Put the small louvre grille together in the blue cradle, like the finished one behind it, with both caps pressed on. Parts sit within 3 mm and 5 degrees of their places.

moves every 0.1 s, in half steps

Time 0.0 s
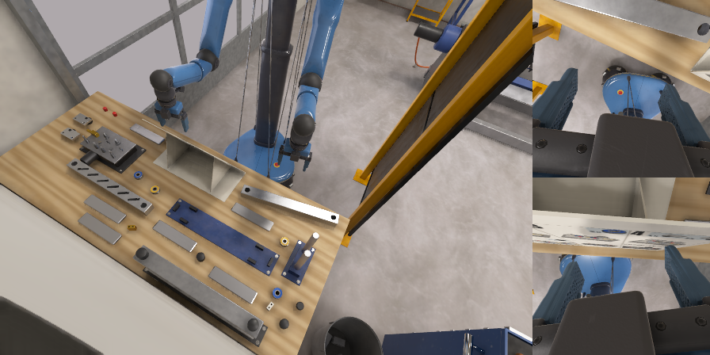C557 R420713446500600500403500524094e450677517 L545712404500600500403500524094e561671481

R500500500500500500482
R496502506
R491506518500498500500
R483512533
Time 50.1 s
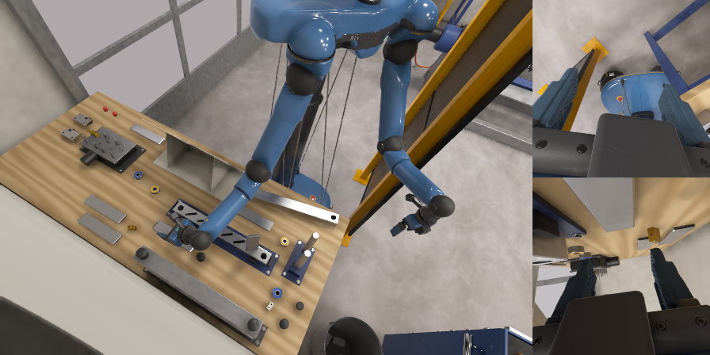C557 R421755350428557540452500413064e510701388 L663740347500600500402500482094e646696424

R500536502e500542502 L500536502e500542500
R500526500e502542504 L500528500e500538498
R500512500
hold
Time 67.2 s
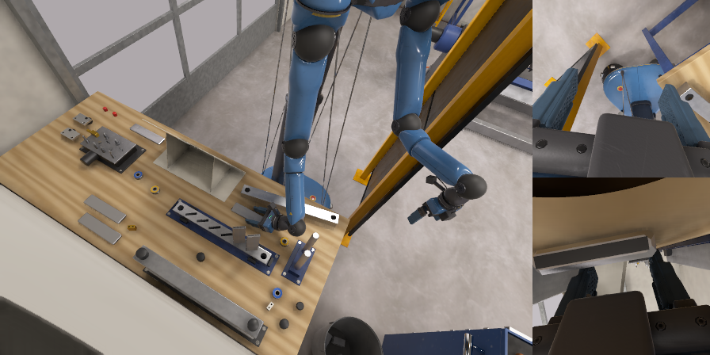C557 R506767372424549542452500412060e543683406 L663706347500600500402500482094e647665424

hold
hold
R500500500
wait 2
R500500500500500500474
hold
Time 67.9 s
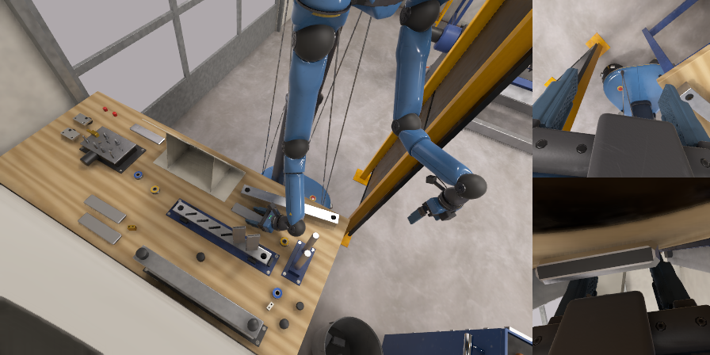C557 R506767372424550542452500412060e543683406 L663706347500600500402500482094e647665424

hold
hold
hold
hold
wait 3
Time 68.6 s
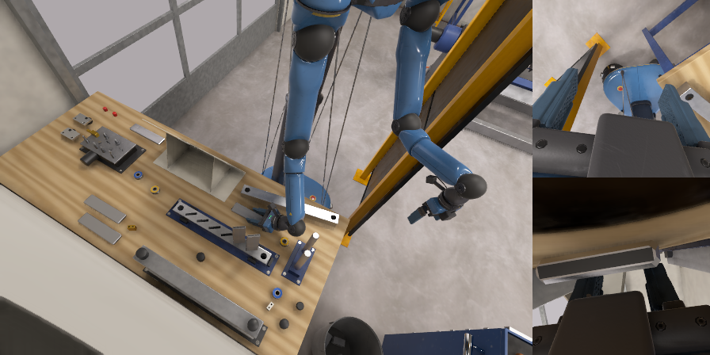C557 R506767372424550542452500412047e543683406 L663706347500600500402500482094e647665424

hold
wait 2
R498490500
R498478500498502498500
R498466500496504496500
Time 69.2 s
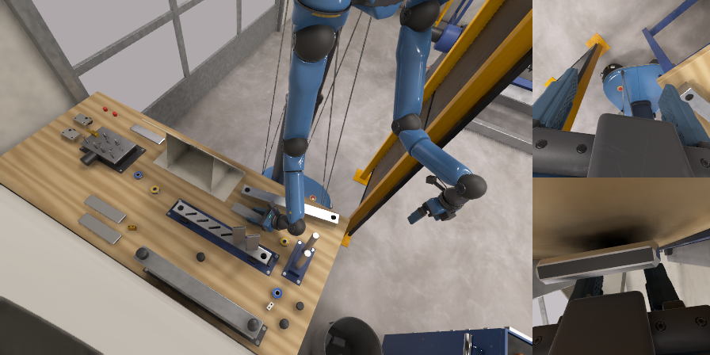C557 R506764372425551542451500413047e543683409 L663706347500600500402500482094e647665424

R494460500492504494500
R490462500486508490500
R488466498482510487500
R486472494477512485500
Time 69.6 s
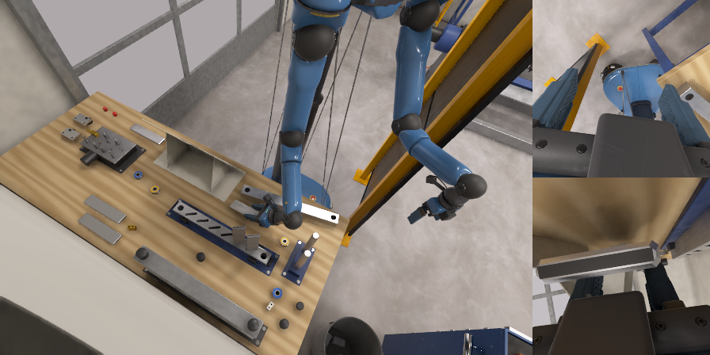C557 R504756372433563539445494417047e541685420 L663706347500600500402500482094e647665424

R484476495475514485500
R484476495475514485500
R486476494475512483500
R486474492475512483500
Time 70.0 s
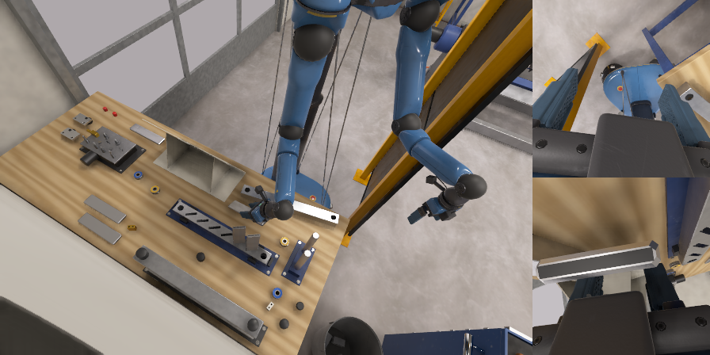C557 R501751370446578532436486425047e541685428 L663706347500600500402500482094e647665424

R486474492475514485500
R486474492475514485500
R486476492475512483500
R484474491477512483500
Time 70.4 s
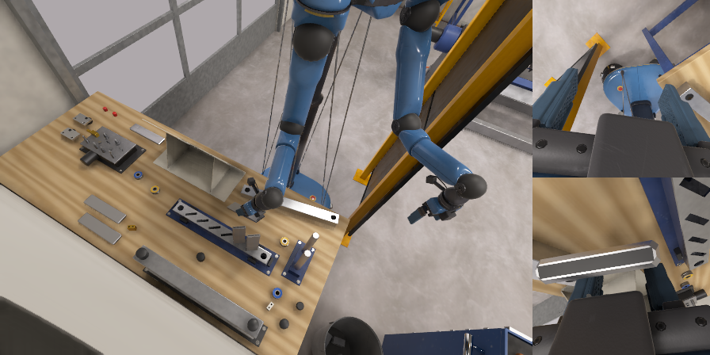C557 R497745368459589520426481435047e542685433 L663706347500600500402500482094e647665424

R484470489477512483500
R483464485475514483500
R483462481475514483500
R481460477477514483500
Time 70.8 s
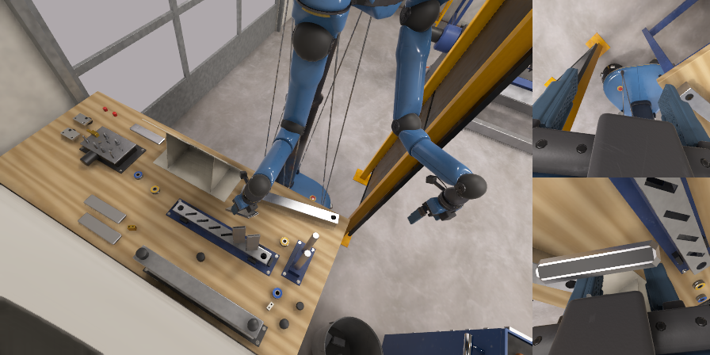C557 R494738364473596507417481447047e543685433 L663706347500600500402500482094e647665424

R479460475477516483500
R479462475477516483500
R479466475477514483500
R483476475475514483500
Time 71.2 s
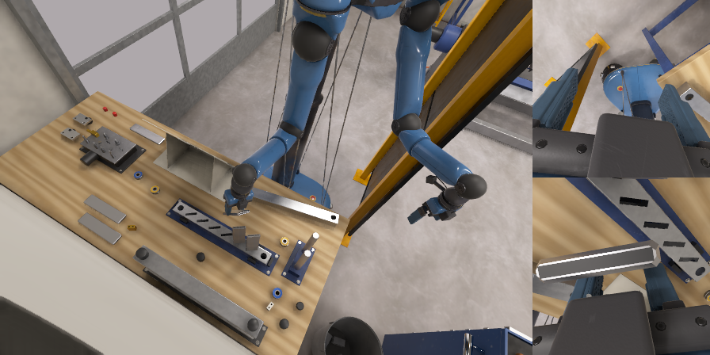C557 R489730358486599491410484460047e542685429 L663706347500600500402500482094e647665424

R485488476475514483500
R485496476475514485500
R487498476475516485500
R487498474475516483500
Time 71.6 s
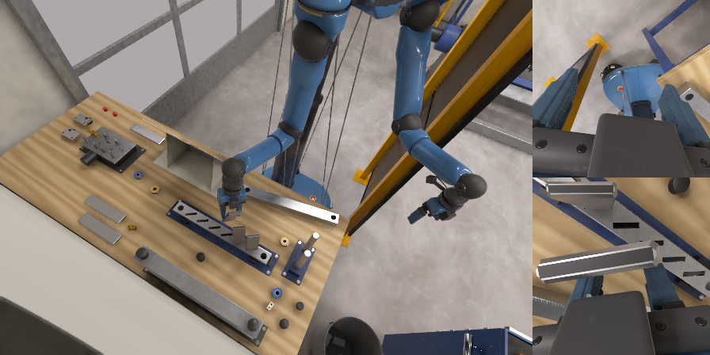C557 R486729353496596473404489474047e541685428 L663706347500600500402500482094e647665424

R487500474475514483500
R487500476475514485500
R487502478476514487500
R489510482480512489500
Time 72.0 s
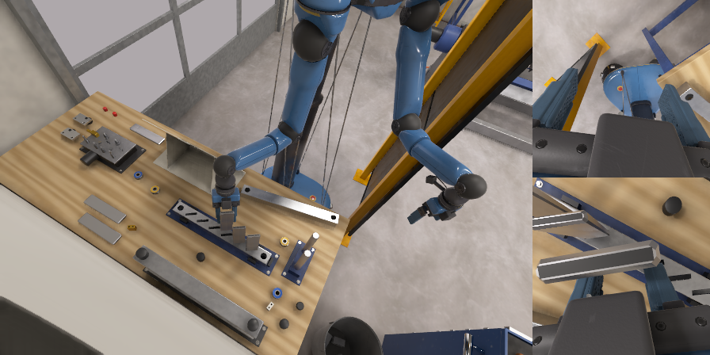C557 R483729348503590456401497486047e540685427 L663706347500600500402500482094e647665424

R494518488486508490500
R496518492492504494500
R498516496496502498500
R500510500498502500500
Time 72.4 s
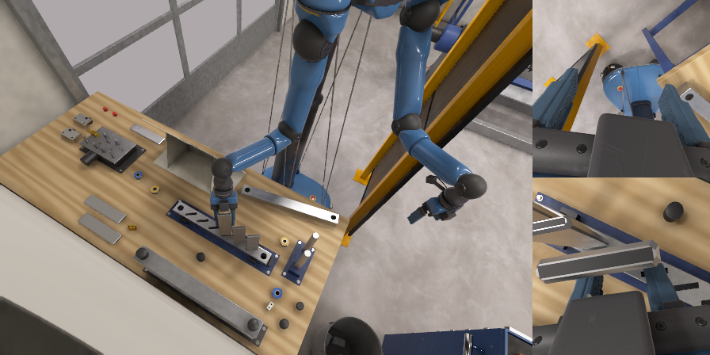C557 R482733346505587451401500489047e540685427 L663706347500600500402500482094e647665424

hold
hold
hold
R500500500500500498500
R502504500
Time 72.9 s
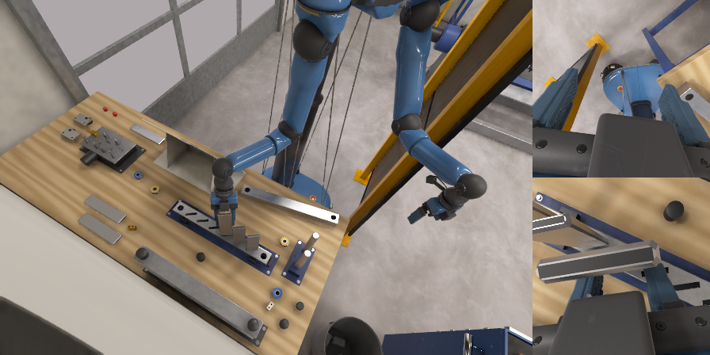C557 R482734346505587451401500489047e540685427 L663706347500600500402500482094e647665424

R502508500
R500512500
R500512500
R500512500
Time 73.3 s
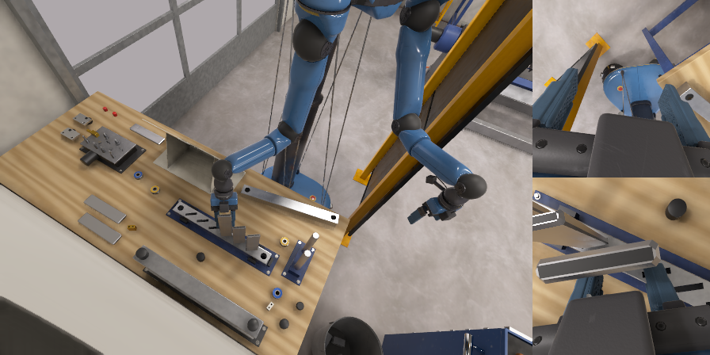C557 R482736346506587451401500489047e540685427 L663706347500600500402500482094e647665424

hold
hold
hold
R500508500
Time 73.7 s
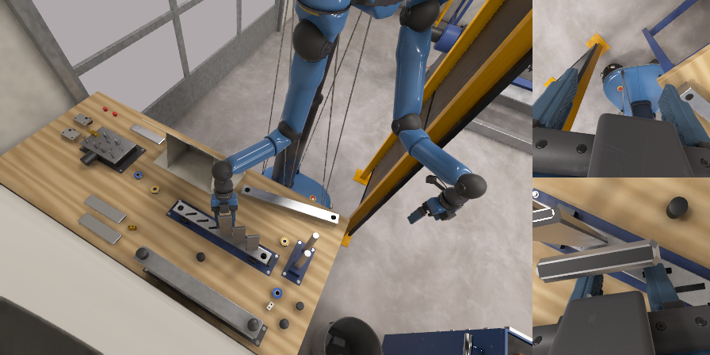C557 R482737346506587451401500489047e540685427 L663706347500600500402500482094e647665424

R500516500
R500520500
R500520498
R500520498
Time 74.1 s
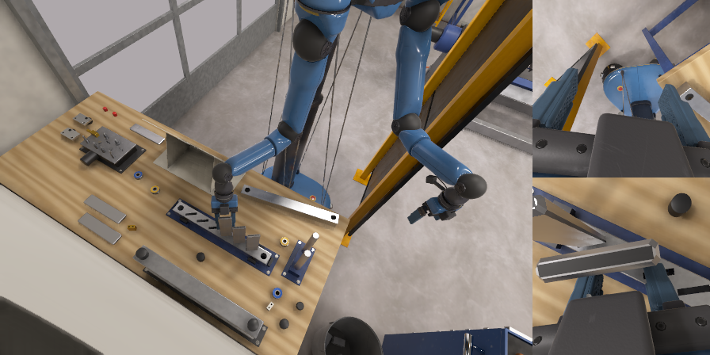C557 R482741346506587451401500489047e540685427 L663706348500600500402500482094e647665424

R500518498
R500516500
R500512500
R502508498
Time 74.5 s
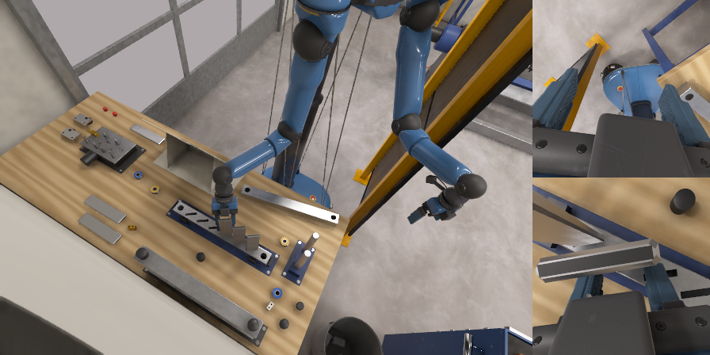C557 R482745346506587451401500489047e540685427 L663706347500600500402500482094e647665424

R500504498
hold
hold
hold
R500502498500500500514
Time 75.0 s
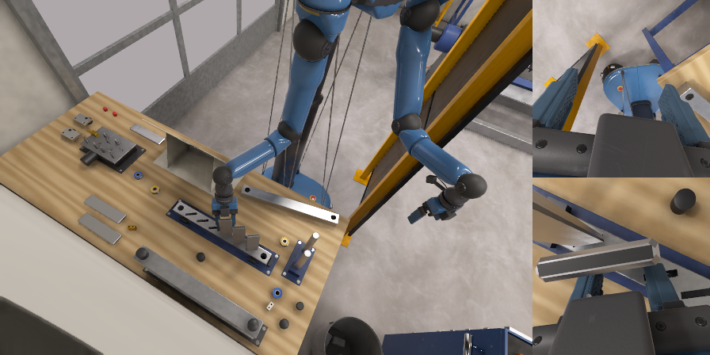C557 R482745346506587451401500489047e540685427 L663706348500600500402500482094e647665424

R500500498500500500517
hold
hold
R500498500
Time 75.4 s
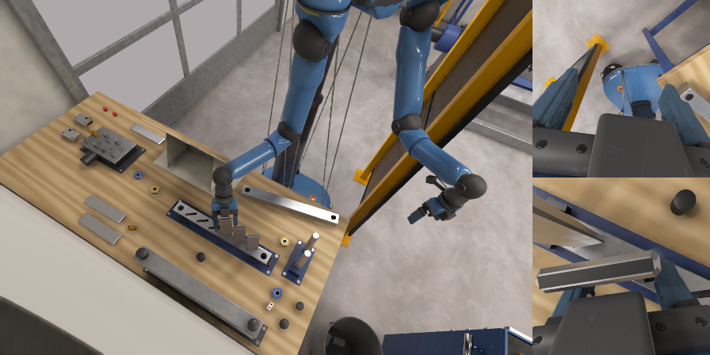C557 R482745346506587451401500489064e540685427 L663706347500600500402500482094e647665424

hold
hold
hold
hold
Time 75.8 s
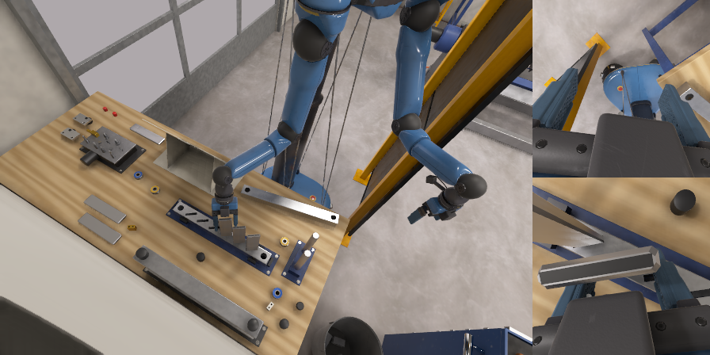C557 R482745346506587451401500489064e540685427 L663706347500600500402500482094e647665424

R500496508504500500500 L498498504498500500500
R498490514510500500500 L498498510496500500500
R497484524516500501500 L501498516494500498500
R495478530522498503500 L501496522492498498500
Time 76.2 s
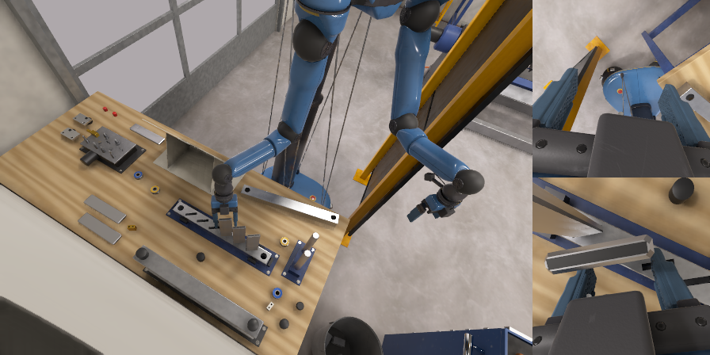C557 R482743350505591459401501489064e540685427 L663706350501600496402500482094e646668427

R487470532524496503500 L499494528490498498500
R479466529524496503500 L497492532490500496500
R471464521522494503500 L497490534488500496500
R464462513518490503500 L497488534488498496500
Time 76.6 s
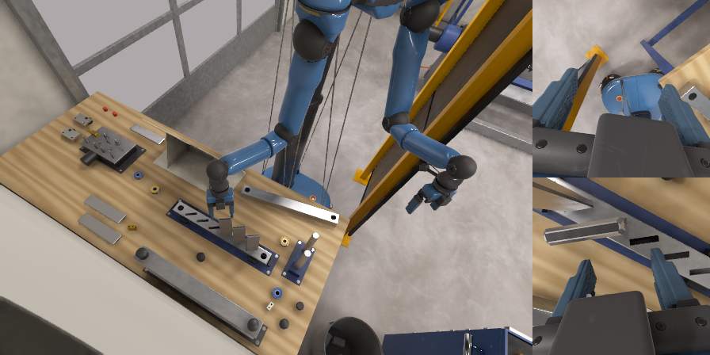C557 R477735356504597475401500485064e536685423 L662704357503599487402500481094e644674436

R458460511516490503500 L497486538490498498500
R458460509514492504500 L495484540490500498500
R464460503510500504500 L493482542490500496500
R470460499506508504500 L493482544490498496500
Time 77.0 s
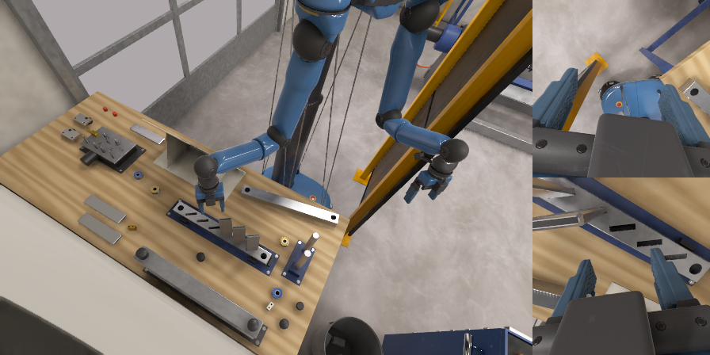C557 R468726357502599484402499482064e528684417 L661700366505598479402501481094e642679447

R474460491500516504500 L494480546488498498500
R475462485494524506500 L494478546488498498500
R477464481492530506500 L494476546490500496500
R479464481492530504500 L492476548490500496500
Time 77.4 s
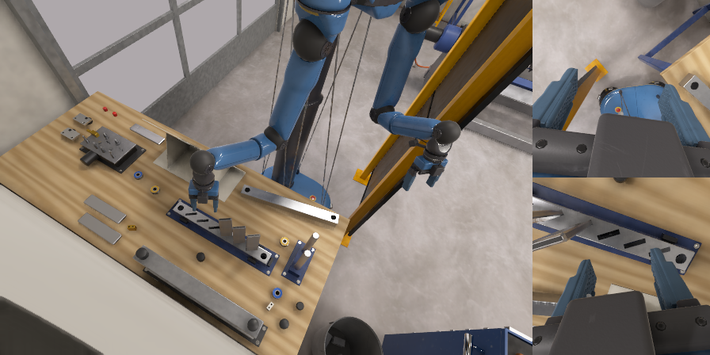C557 R463718354495598481400495502064e525683415 L660695377507595470402501480094e640683458

R479466483492526504500 L492476546490498498500
R482470487494524504500 L493476540492498498500
R486476488496518504500 L495480530494500498500
R492484492496512502500 L497488520496500498500
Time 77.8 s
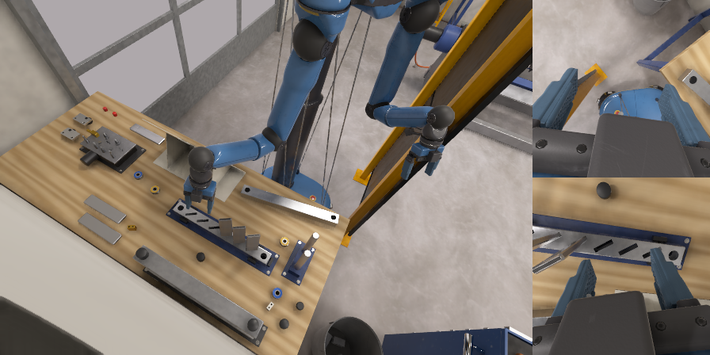C557 R459712351488597478402492518064e523683413 L659690385509593464402501479094e638684467

R496492496 L498494510
hold
hold
hold
hold
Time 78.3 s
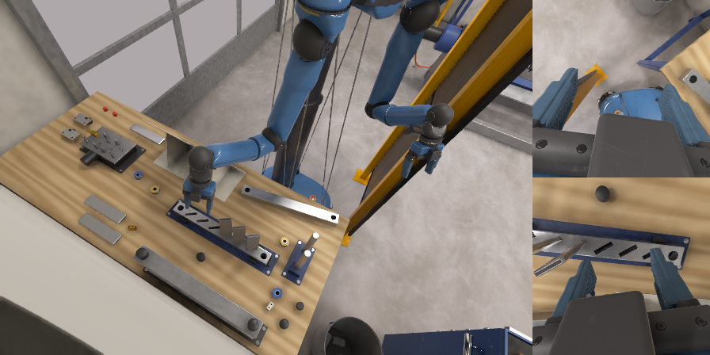C557 R459711350488597478402493519064e523682413 L659690386509593464402501479094e638685468

B498498500
B495496500
B492494500
B490492499
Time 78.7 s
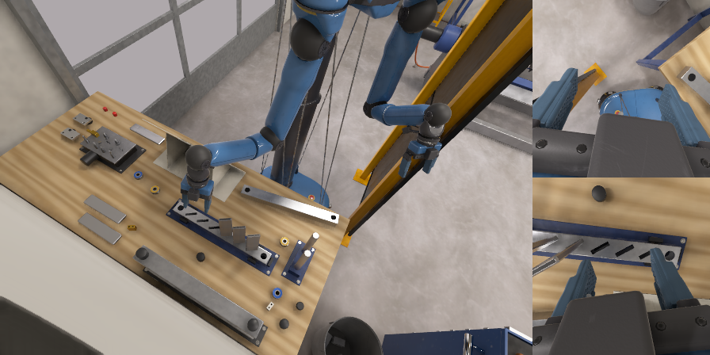C557 R456711352488597478402492519064e521682414 L656690387509593464402501479094e635685469

B488490499
B486488500
R500500500 B483486500
B481485499
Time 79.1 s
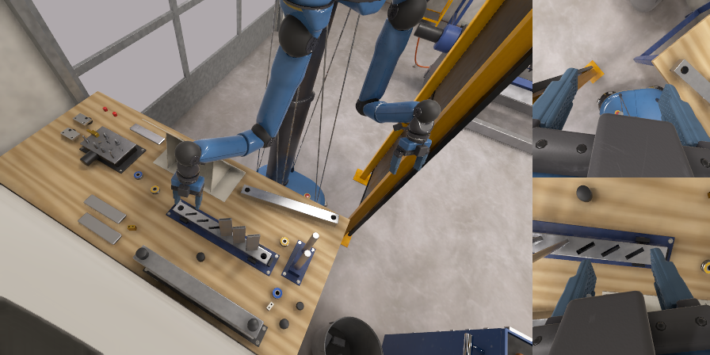C557 R448711355488597478402492519064e513682417 L647690390509593464402501479094e628685472

B479483499
B478481499
B475479499
B473478499
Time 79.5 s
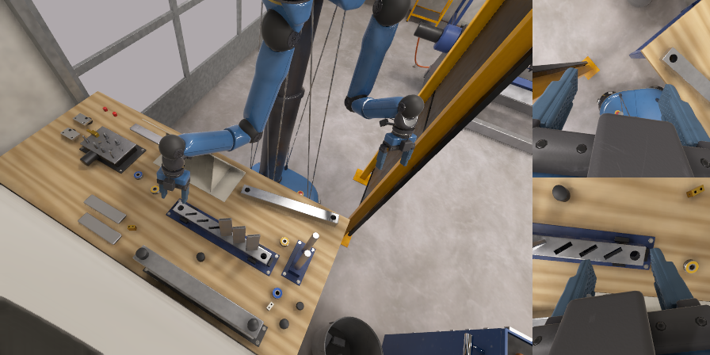C557 R435711360488597478402492520064e501682421 L634690394509593464402501479094e616685476

B471476499
B470475499
B468474499
B467473499
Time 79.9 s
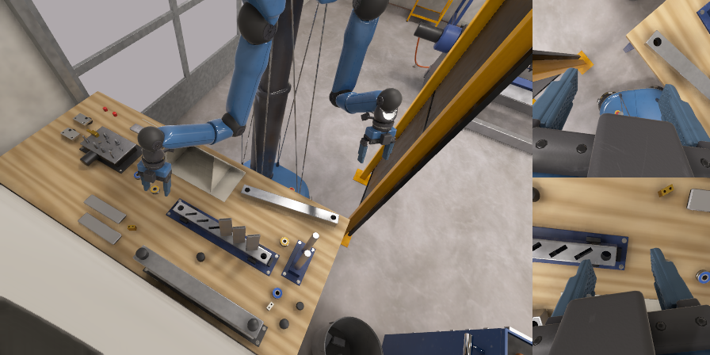C557 R417711367488597478402493520064e484682428 L617690401509593464402501480094e600685483

B466471499
B464470499
B463470498
B462469498
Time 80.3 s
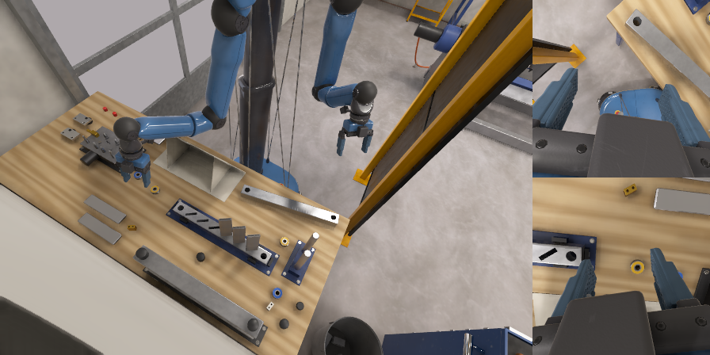C557 R397711376488597478402493521064e465682436 L598690408509593464402501480094e580685490

B462468499
B461468499
B461468499
B461467499
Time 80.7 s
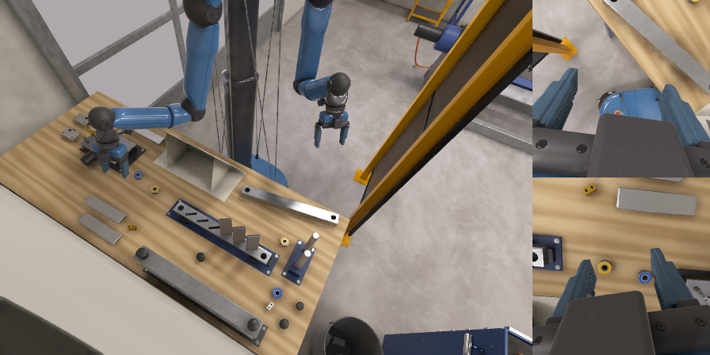C557 R376711385488597478402493521064e444682445 L576690416509593464402501480094e559685498

B460467498
B460467498
B460467499
B461468499
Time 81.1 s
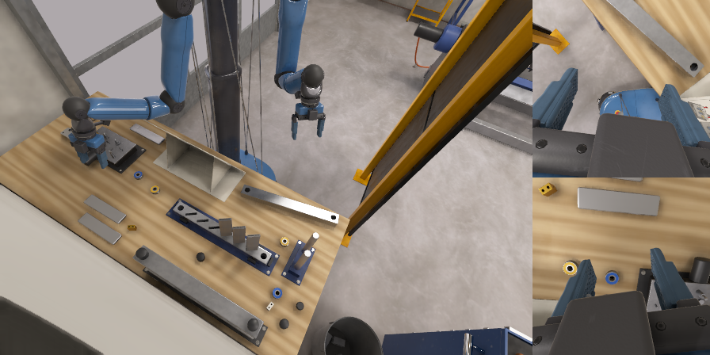C557 R354711394488597478403493521064e422682453 L554690425508593464402501481094e538685506

B461468498
B462468498
B462469499
B464470499
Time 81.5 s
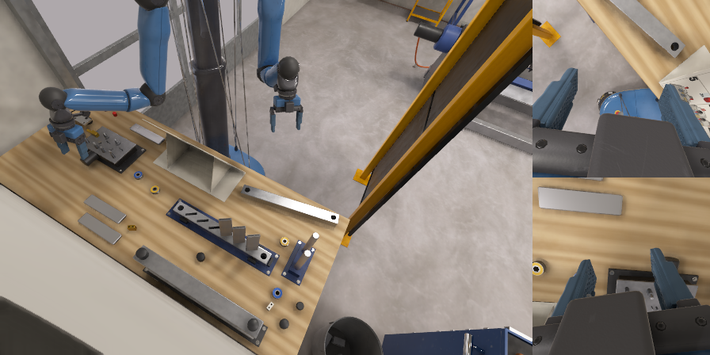C557 R333711403488597478403493522064e401682462 L534690433508593464402501481094e517685515

B465471499
B465472499
B467473499
B469473499
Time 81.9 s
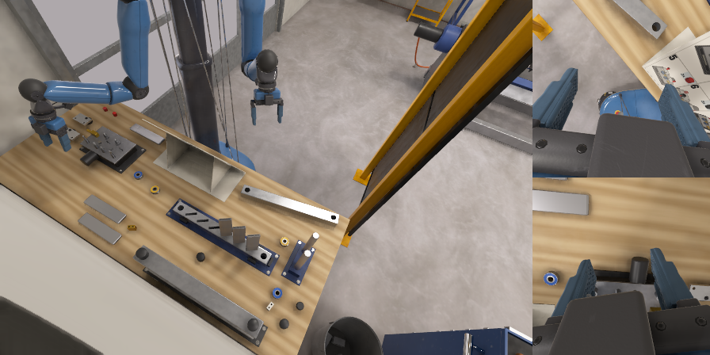C557 R315711411488597478403493522064e383682470 L515689440508593463402501482094e499685522

B470475499
B471477499
B473478499
B475479499
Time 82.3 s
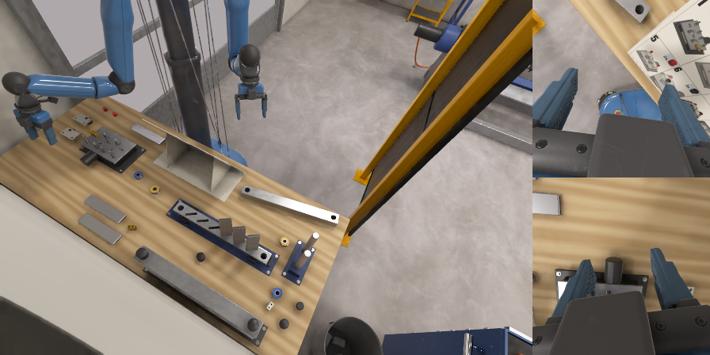C557 R299711418488597478403493522064e367682477 L500690446508593464402501482094e484685529

B478482499
B480483499
B482485499
B483486499
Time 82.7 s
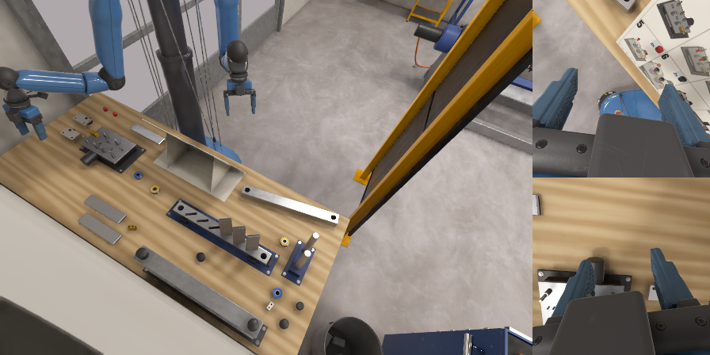C557 R288711422488597478403493523064e356682482 L489690450508593463402501482094e472685533

B486488500
B488490500
B491493499
B493495499
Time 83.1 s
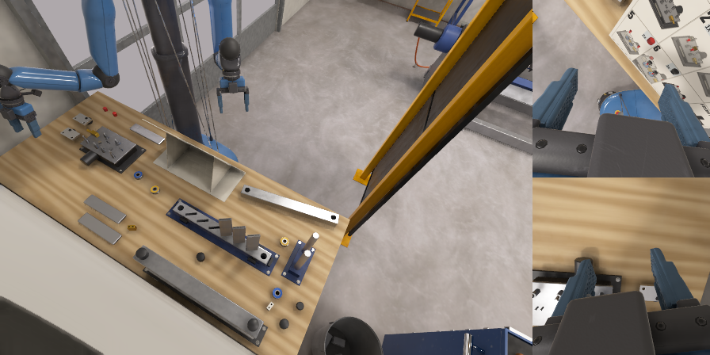C557 R282711425488597478403493523064e349682484 L483689453508593463402502482094e466685536

B496497500
hold
hold
R508504492500504496500
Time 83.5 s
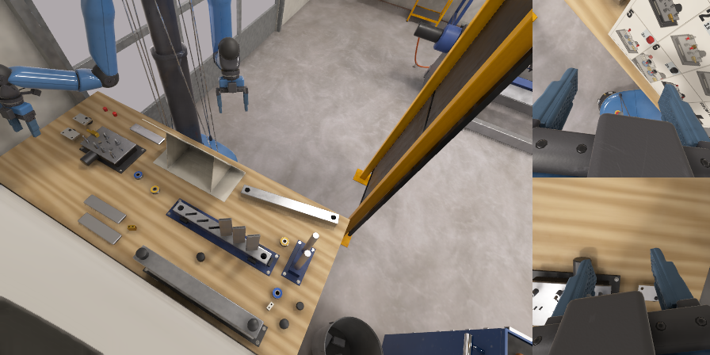C557 R282711425488597478403493523064e348682485 L483690453508593463402501482094e465685536

R512510486498508492500
R517516477496512486500
R523522467495516480500
R529526459495520476500
